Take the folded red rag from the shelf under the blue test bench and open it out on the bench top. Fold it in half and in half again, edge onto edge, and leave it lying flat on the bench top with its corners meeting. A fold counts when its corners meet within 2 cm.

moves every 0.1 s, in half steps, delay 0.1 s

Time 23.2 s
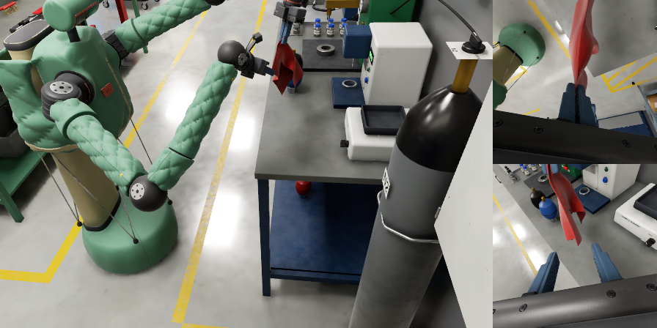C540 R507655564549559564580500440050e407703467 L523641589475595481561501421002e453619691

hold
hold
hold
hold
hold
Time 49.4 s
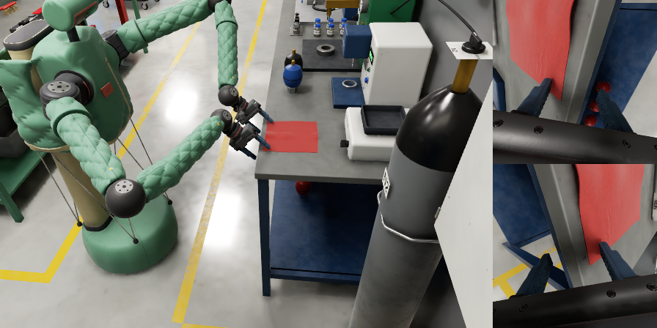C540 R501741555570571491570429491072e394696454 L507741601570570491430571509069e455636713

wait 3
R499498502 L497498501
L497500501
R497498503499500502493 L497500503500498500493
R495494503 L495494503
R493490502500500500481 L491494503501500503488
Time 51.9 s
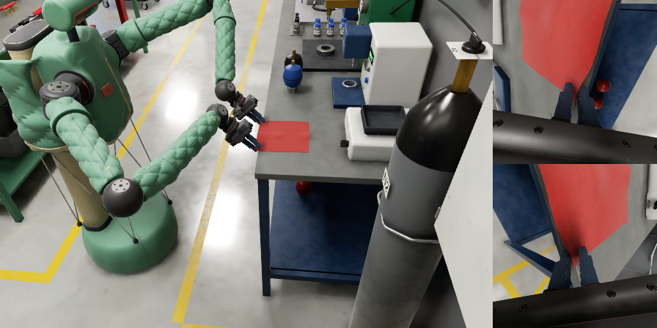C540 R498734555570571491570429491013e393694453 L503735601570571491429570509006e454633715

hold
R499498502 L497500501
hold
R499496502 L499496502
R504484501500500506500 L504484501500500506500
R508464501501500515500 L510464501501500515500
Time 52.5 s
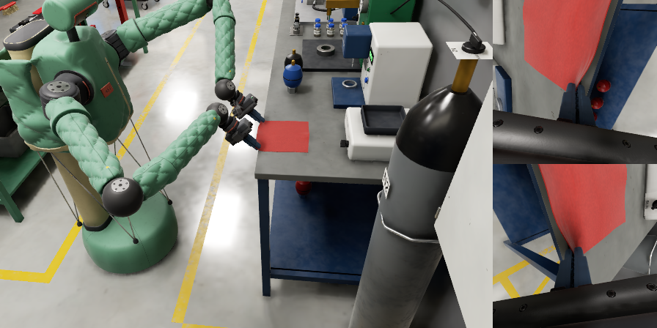C540 R498734555570571491570429491002e393693453 L504734601570571491430571509002e453632716

R519446500502500526500 L521446500504500527500
R530438497504500535500 L530438497505500535500
R539448498505500542500 L537446497505500542500
R541460496506502548500 L541460496504500547500
R545468496507502551500 L545468496505500550500e517522466
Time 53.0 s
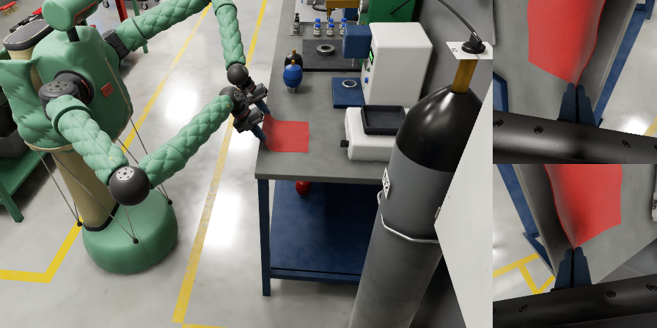C540 R504723554551586494585449490002e401685458 L510723601550586494415551511002e451625716

R549468497507500551500 L550470495506500552500
R543470497507500544500 L542472495504500545500
R532476500504500535500e550486554 L528478497504500535500
R517482499502500520500e536488539 L515482499502500520500
hold
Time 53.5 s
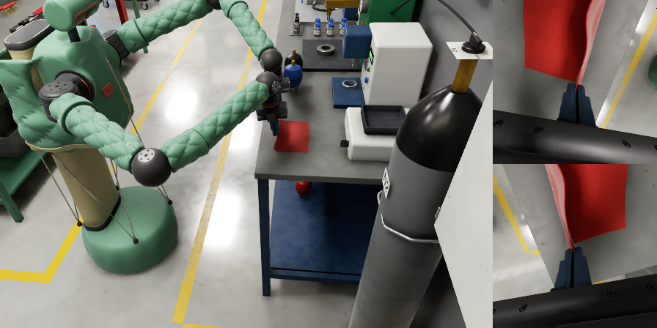C540 R516716553512599499598488488002e415679471 L522716599512599498401512512002e455631709

hold
hold
hold
hold
L501500503
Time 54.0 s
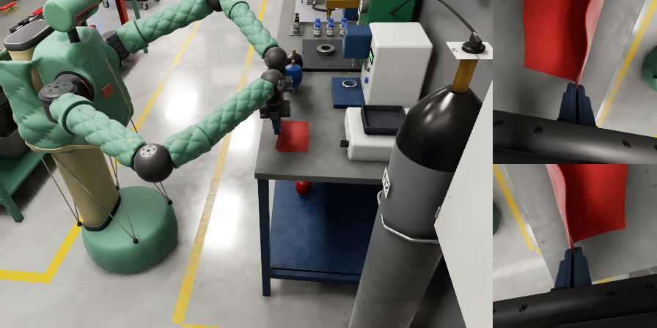C540 R517715553509600499599491488002e416677472 L522715599509600499401509512002e455632707

R499500502 L501502503
R499500502
R499498502499500502500
hold
hold
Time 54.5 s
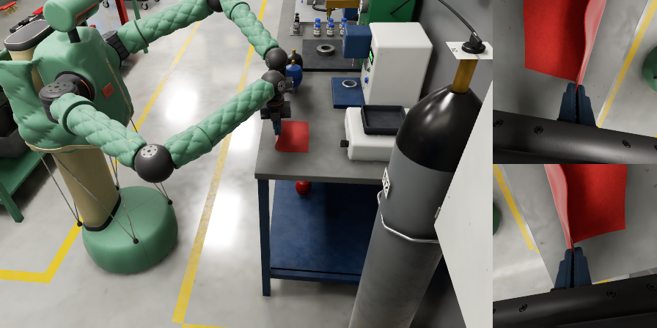C540 R517716553509600499599491488002e416677472 L523716599509600499401509512002e455632707

R515502500501500509500 L514502502501500511500e517526468
R532508500503500518500 L532508500502500520500
R553516498503500528500 L551516498505500529500
R562522497504500535500 L558522498506500533500
R558520498504500535500 L556522497505500535500
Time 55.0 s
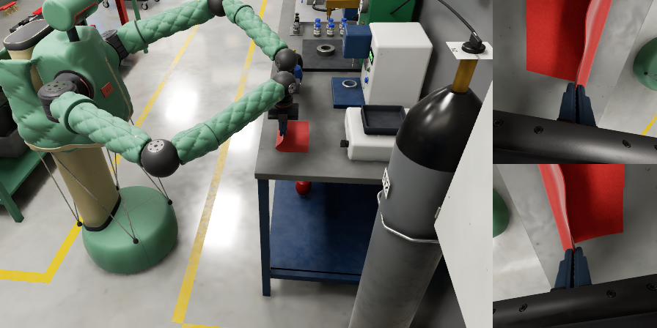C540 R523718552497600501599503488002e422678480 L529718598496600501401496512002e458638700

R549520499504500533500 L549522497504500535500e522580387
R539520498502500526500 L536522499504500527500
R532524500501500521500 L530522499502500520500
R525530500500500519500e548506598 L525530502503500518500
R523532501500500519500e543500600 L523534501503500518500
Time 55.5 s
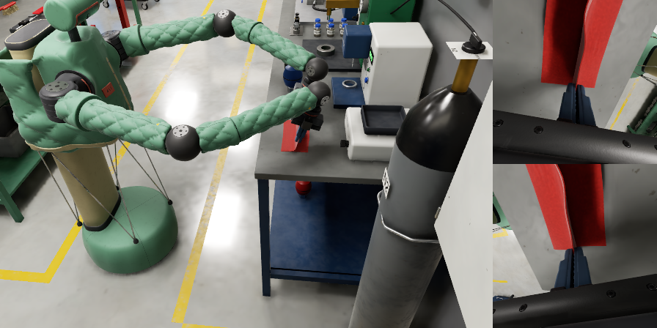C540 R537725551470595504594531488002e435679501 L542724597469595504406469512002e463653679

R519526500501500515500e536498591 L516528501503500516500
R513518500501500511500e532508584 L510520501503500511500
L501508503
R497498503 L497498503499500502500
hold
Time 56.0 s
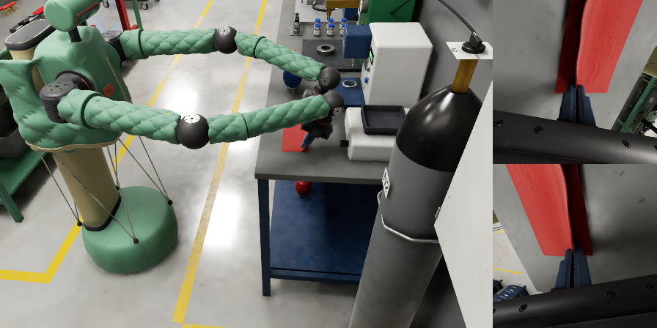C540 R542731551458591505590542489002e441678513 L547731597458591506410458511002e463663665

L494498504500500500500
hold
hold
R497498503500500500526 L497498503500500500526
hold
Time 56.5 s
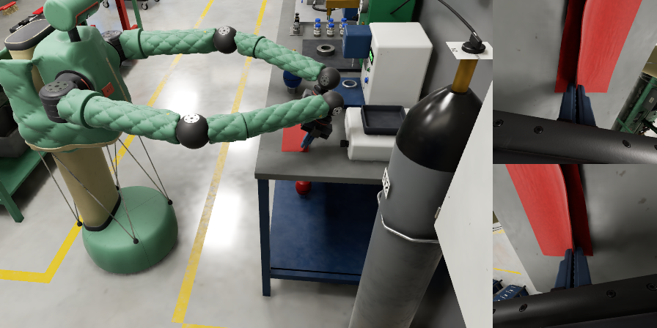C540 R541731551458591505590542489002e441678513 L546731597458591505410458511002e463664665

L495498503
hold
hold
hold
R497496501500500500519 L495496503500500500519
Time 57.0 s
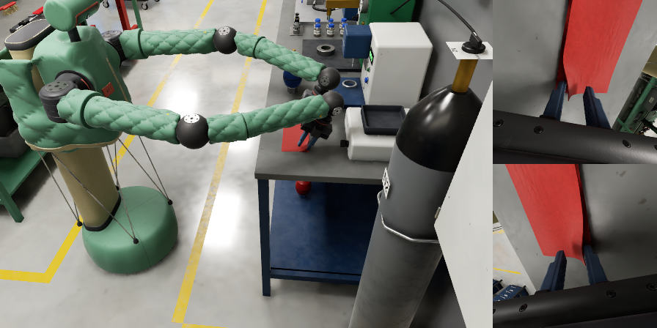C540 R541731551458591505590542489028e441678513 L546731597458591506410457511028e463664664

R497488501 L497488503
R502480501500500500506 L501480503499500497506
R515470500499500496500 L516472501499500489500
R528466498499500491500 L528466498497500482500
R523458499497500482500 L523458499497500478500
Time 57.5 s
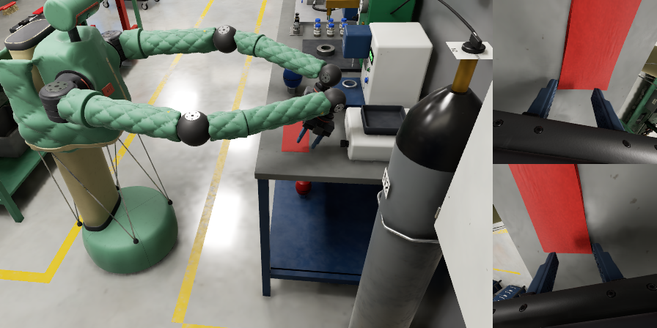C540 R544727551460592505591540489053e441677515 L549728596462592505408462511053e463662664

R508452502497500476500 L510452503497500476500e498474506
R487446502497500472500 L486448504497500476500e496456539
R467450504497500470503 L467448506496500473503e497448560
R456454507496500467500 L455454509495500471500
R451462509496500467500e463490427 L451462509495500471500
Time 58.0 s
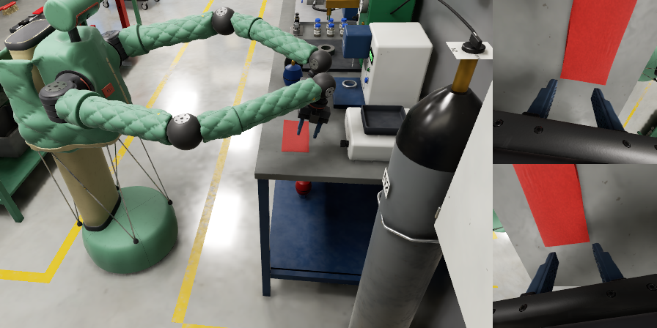C540 R542716550482598502598518488056e436671502 L548716597483599503402483512053e462647677

R457472509498500474500 L458472507495500475500
R467480506500500481500 L468478507497500482500
R482492505 L482490505499500491500
R495496503501500498500
hold
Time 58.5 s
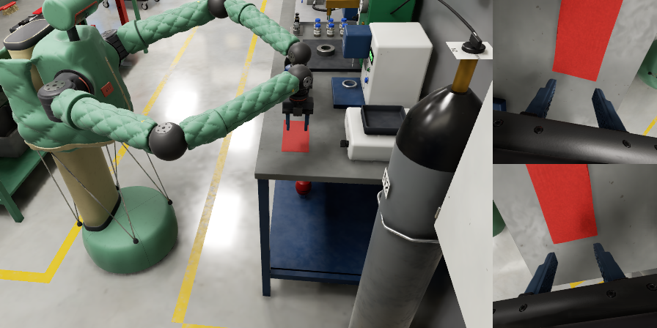C540 R535711552500600500599500488056e426668486 L540711598500600500401500513056e458635694

hold
L495496503
hold
R496494501 L495494503
R493494502 L495494503
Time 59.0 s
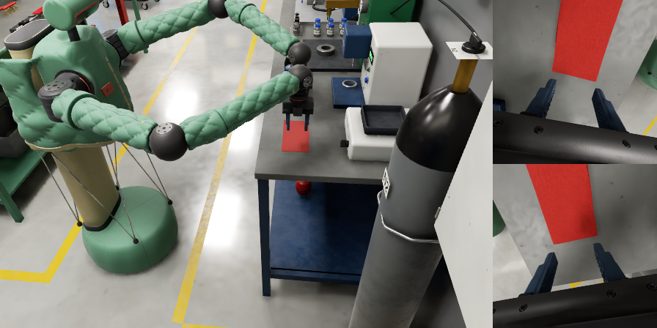C540 R535711552500600501599500488056e426668486 L540711598500600500401500513056e458635694

R495492503 L495494503
R497494503
hold
hold
R473500500497502489500
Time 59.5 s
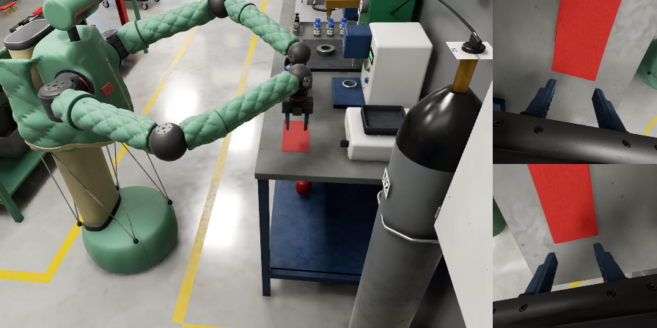C540 R534710552500600501599500488056e426668485 L539711598500600500401500513056e458635695

R446504499495502475500
R420506493495500463500e438516419
R405506495495500456503e424516410 L496494501
R397508494494500454500e417520412 Le507520479
R399510499494500454503e421524424
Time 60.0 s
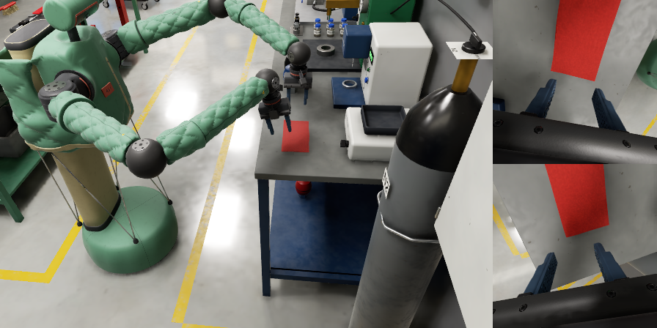C540 R517712550527596496595472488059e412669468 L539710598500600500401500513056e458635695

R406516505494500452500e430530437
R417520515493500451500e442534452 L501498504e509518480
R439522527493500449500e463538471 Le509514480
R460526533493500449500e483544488 L497502501
R477524539494500448500 L498512480
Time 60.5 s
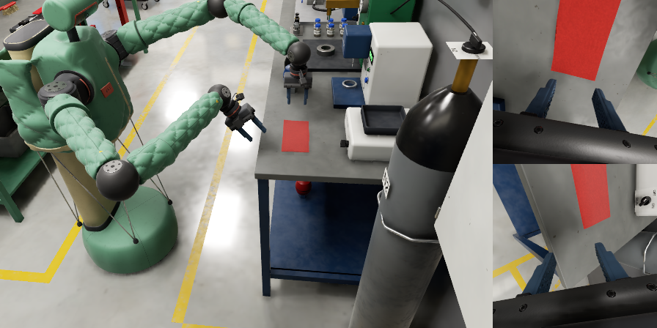C540 R497718553566575491574433490060e395675452 L539710598500600500401499513056e458635695

R481530544494500448500 L495526456
R485532548494500448500 L493542430501498498500e514542423
R487530548493500449500 L493550418e512542409
R488528549492500447500 L492556420
R493526548493500449500 L492556434
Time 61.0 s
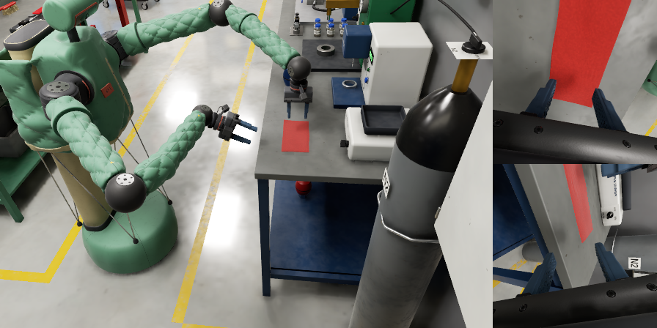C540 R493726564592538488537407494060e396690454 L538720582500600501401500512056e460640683

R510532547495500465500 L494554460
R528528538e534536538 L497546484e505544464
R533524529e530518531 L498534499
R525514519e519510519 L496522501
R514506509 L496512501
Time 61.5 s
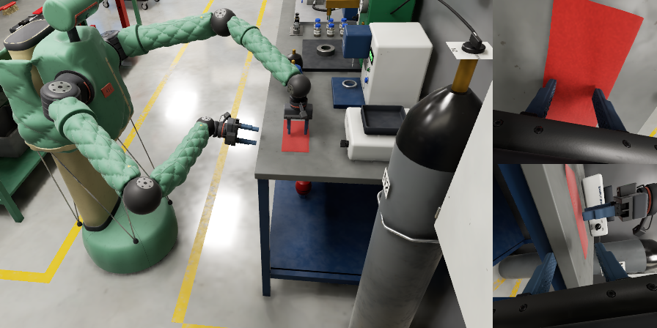C540 R498734574598518487518402497060e403702463 L538733575500600500401500512056e462648674

hold
hold
hold
L499496504
hold
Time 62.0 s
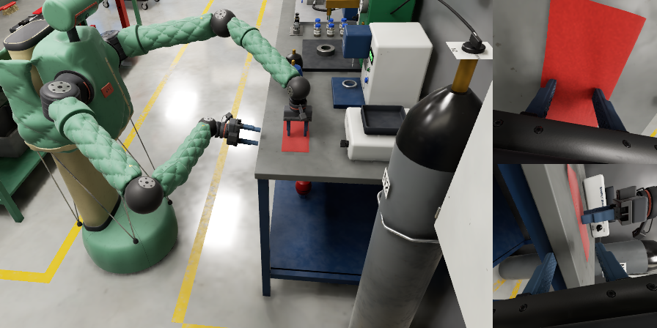C540 R499734574598518487518402497060e405703465 L538734575500600500401500512056e462649673

R499498502 L501496503
R502500501501500498500 L501496503
hold
L499498504
R497496503
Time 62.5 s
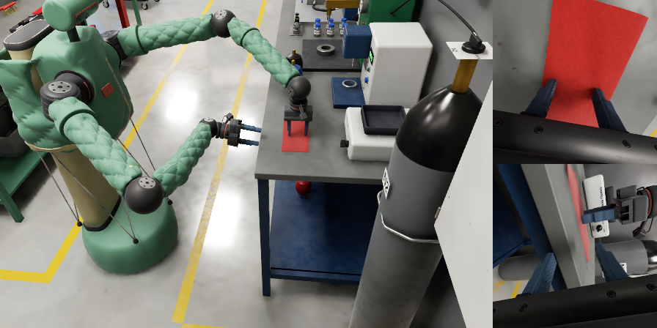C540 R499735574598517487517401497060e405703465 L538734575500600500401500512056e462649673

hold
L497496501
L496498501498498499500
L496500501
L497500503
L495500503500504500500
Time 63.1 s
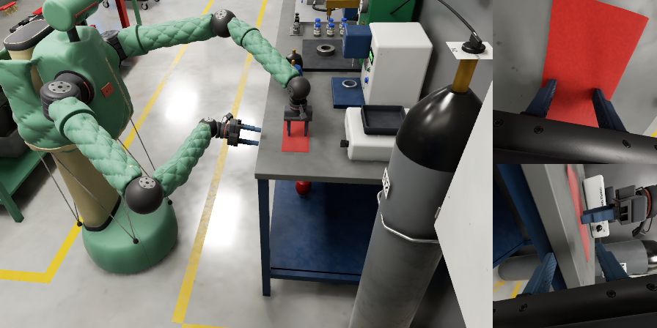C540 R499735574598517487517401497060e405703465 L538735575500600500401501511056e462649674

L493500502500512500500
L489502503500522500500
L487500502500532500497
L484500503500538500509
L484500503499540502500
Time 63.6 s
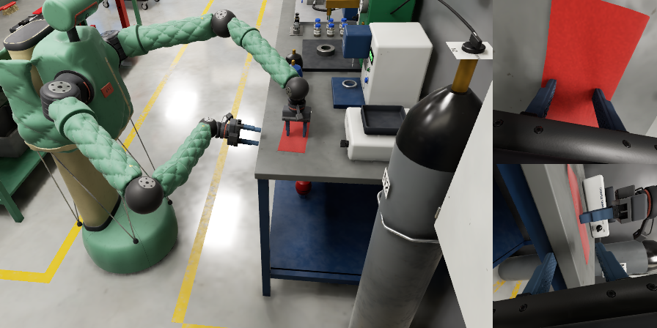C540 R499735574598517487517401497060e405703465 L536735575501600500403501525056e462650675

L484500503499540502500
L482502503500540500500
L480502502500540500500
L480500502500540500500
L482500503500540500500
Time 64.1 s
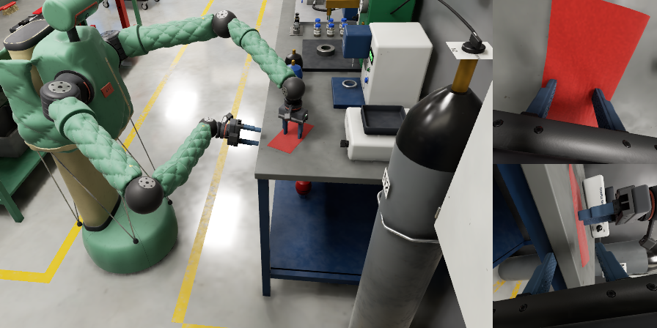C540 R499735574598517487517401497060e405703465 L533735575501600499418501557055e463652679

L484502503501540503500
L482500503501540503500
L482500503500540500500
L482500503500540500500
L482500505500540500500
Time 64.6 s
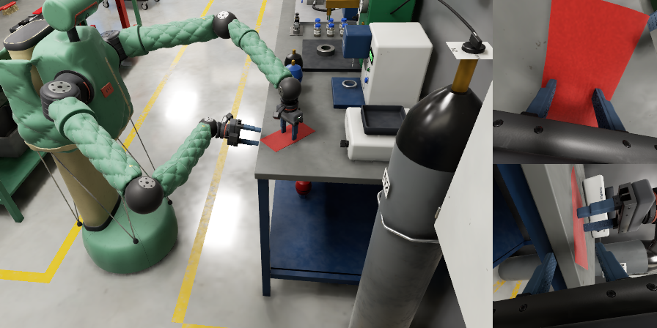C540 R499735574598517487517402497060e405703465 L529735575500600499443501582055e463654682

L480500502500540500500
L482500505500542500500
L482502503499542502500
L482502505501540503500
L482500505502540501500
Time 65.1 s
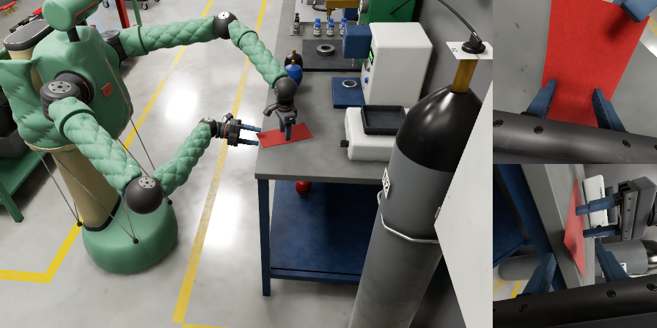C540 R499735574598517487517401497060e405703465 L525735575500600499476501597055e463656685

L482500505500540500500
L482500503500538500500
L486500504500528500500
L491500503500520500500
hold
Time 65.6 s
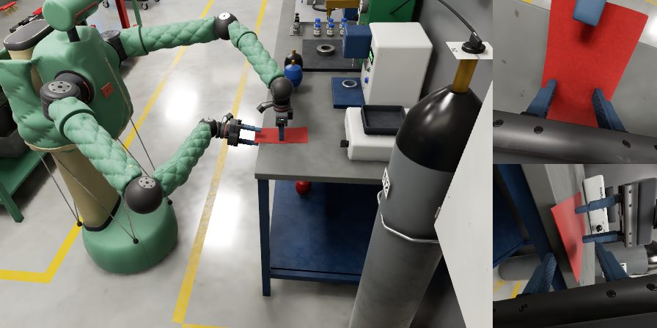C540 R499735574598517487517402497060e405703465 L521735576500600499508501600055e463658687

hold
L497500503
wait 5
R497498501500500500460
R497498501500500500460
R499496502498500499460
R499496502498500499460
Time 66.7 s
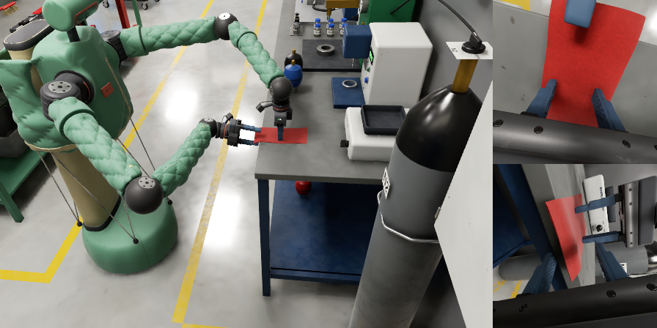C540 R499735574598517487517402497056e404703465 L521735576500600499512501599055e463658688

R499496502500500500465
hold
hold
R497498503
hold
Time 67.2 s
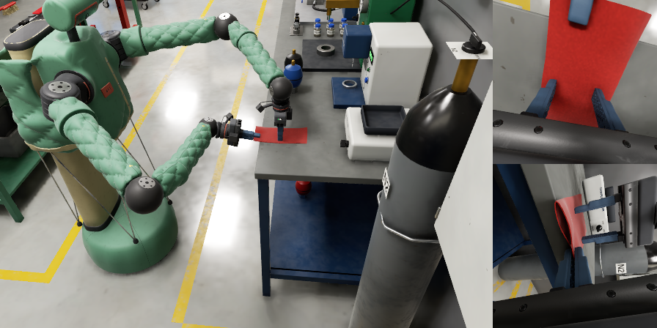C540 R499735574598517487517402497003e404703465 L521735576500600499512501599055e463658688

L497480503
L497454503500500500505e497484489
L496428518500494500500
L493416535500484500516
R502488501501500509500 L490420558500470500500
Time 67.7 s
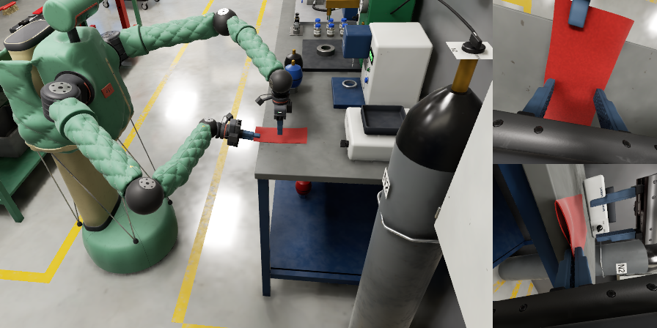C540 R499735574598517487517402497003e405704465 L520725578500600499509501600069e463653689

R506484502501500521500 L484430568500460500511e490468549
R510476501504498535500 L484434581502452501500e485464558
R510472501505498544500 L483434585500450500511e481462565
R511468499506500548500 L484436587500450500500e481472565
R511468499505500550500 L483436587499452502512e479474565
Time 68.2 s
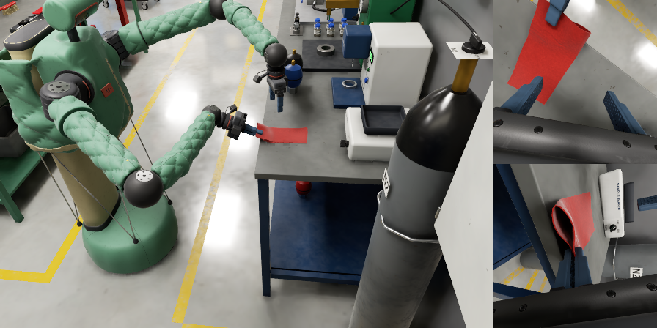C540 R502730574590542489542409495003e406696464 L517708597500600499471501596093e458641707

R513470500507498551500 L483436587499452502500e475474564
R515470499507498551500 L484434589500450500505e470470566
R517472499507500551500 L485446573500460500500
R523470499505500550500 L489458555502470501500
R530474499507500551500 L492476531501482503500
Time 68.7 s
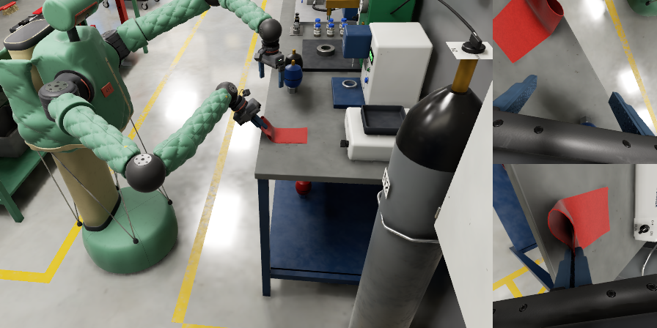C540 R506723573563577492576436491003e410682466 L513693617501600499436501577110e450632726

R535474496507500551500e542472545 L498490514
R535478496506500548500
R537476495505500550500
R539484496507500551500
R544488495506500548500
